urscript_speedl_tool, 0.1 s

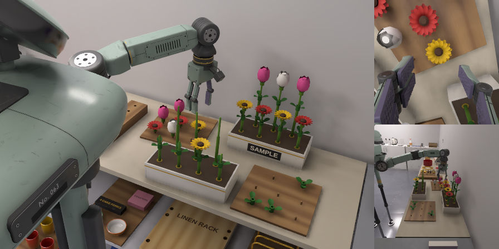R 71 671 1145, 0 100 -1, 73 1 68, 63. Base. Camera 799, 2 55 83, 100 -4 0

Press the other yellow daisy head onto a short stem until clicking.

speedl(in_tool([0.006, 0.002, 0.083, 0.00, 0.00, 0.00]), a=5)
rq_move(122)
set_base([0.000, 0.000, 0.00])
